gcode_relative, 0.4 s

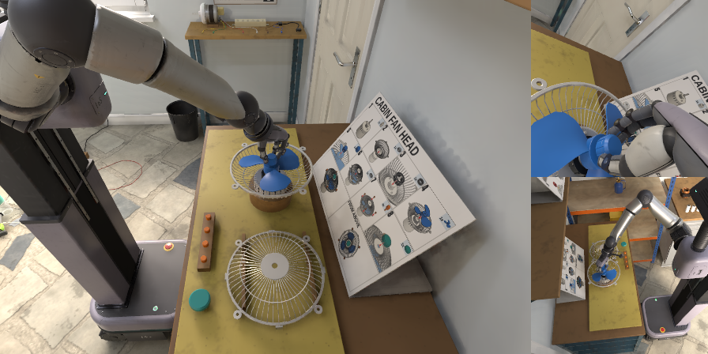R 533 -97 161, -1 1 -100, 79 62 0, 21, tips 11 21 104, 19 54 105, 4 55 105, -8 36 47. Base. Camera 485 -657 630, 4 72 -69, 100 -5 1

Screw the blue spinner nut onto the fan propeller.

G91 G1 X0.2 Y-1.4 Z1.3 A-0.5 B-0.2 C-3.1 S6.2
